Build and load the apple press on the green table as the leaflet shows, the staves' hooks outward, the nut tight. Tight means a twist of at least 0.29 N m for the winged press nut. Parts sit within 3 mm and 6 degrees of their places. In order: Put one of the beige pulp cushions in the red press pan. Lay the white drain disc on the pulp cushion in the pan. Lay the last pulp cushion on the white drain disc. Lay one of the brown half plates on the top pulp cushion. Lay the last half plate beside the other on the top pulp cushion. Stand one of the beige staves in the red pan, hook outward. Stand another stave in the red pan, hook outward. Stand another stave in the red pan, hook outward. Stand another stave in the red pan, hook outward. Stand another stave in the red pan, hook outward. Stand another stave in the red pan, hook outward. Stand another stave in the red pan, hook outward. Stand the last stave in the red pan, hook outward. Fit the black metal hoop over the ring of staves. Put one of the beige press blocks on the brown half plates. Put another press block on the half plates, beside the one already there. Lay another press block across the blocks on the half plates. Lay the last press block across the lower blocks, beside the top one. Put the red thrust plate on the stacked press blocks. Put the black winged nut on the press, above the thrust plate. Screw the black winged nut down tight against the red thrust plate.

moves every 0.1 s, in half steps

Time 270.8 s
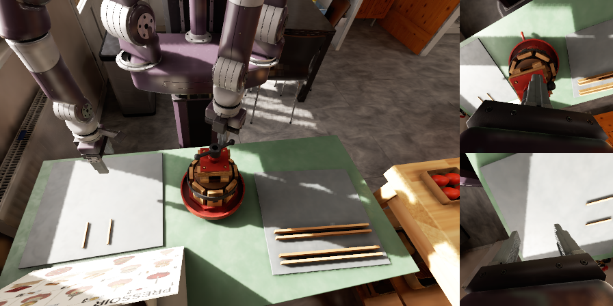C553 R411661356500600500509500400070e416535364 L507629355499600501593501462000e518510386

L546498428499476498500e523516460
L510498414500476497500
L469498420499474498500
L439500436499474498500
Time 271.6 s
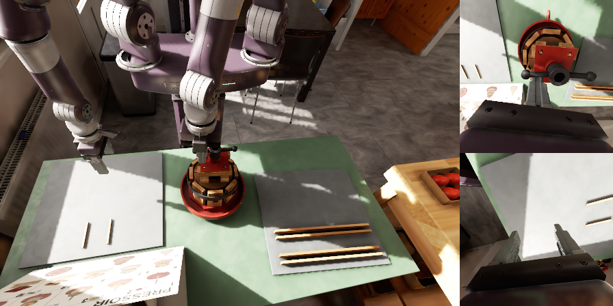C553 R411662356500600500509500400070e416535364 L491629341500600501600500498000e510516379

L499498594498476501500
L535498586501474502500
L568498559501474502500
L587498529503476500500
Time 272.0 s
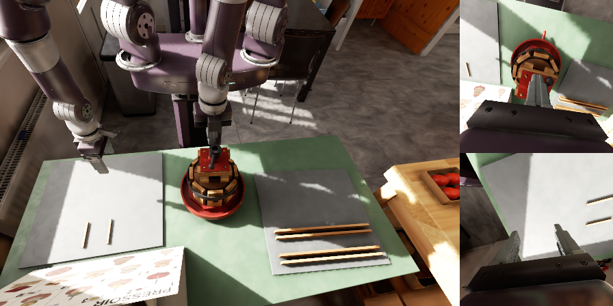C553 R411662356500600500509500400070e416535364 L499629358499600500598501519000e513510387

L587498489503476500500
L573500454500476500500
L541502429500476497500
L507500414500474497500
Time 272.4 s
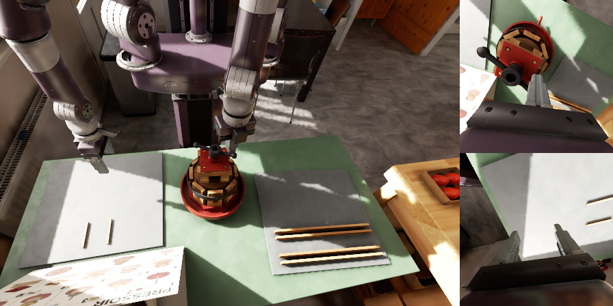C553 R411661356500600500509500400070e415535364 L511629347499600501593500537000e521511382

L467500420499474498500
L438500439499476498500
L423502471497476500500
L417504510498476501500
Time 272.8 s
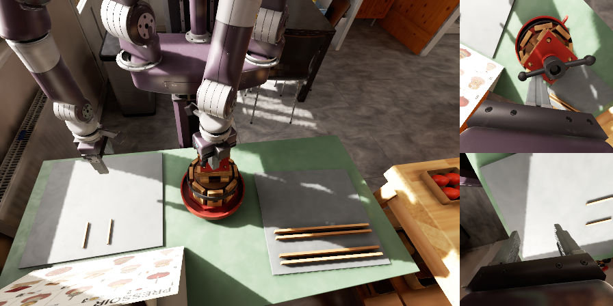C553 R411662356500600500509500400070e416535364 L497630337500600501584499555000e514517376

L432502552498476501500
L456498581498474501500
L496498594498474501500
L534500587498476501500
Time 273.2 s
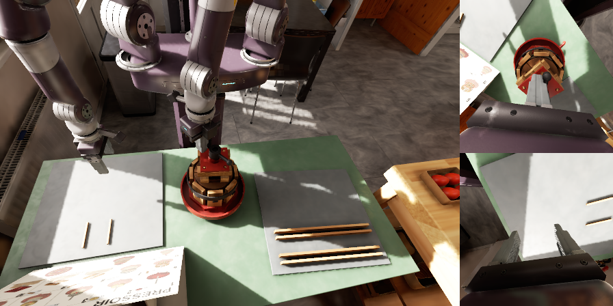C553 R411662356500600500509500400070e416535364 L490630351500600500573500568000e509514384

L566500563501476502500
L584500531503476500500
L578500496503478500500
L565498473502480499500
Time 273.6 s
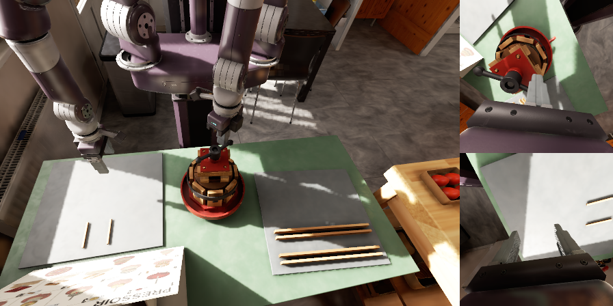C553 R411662356500600500509500400070e415535364 L507630357499600500558501582000e518510386

L546498468499486498500
L527496472499490498500
L512484483
L506472495499498498514
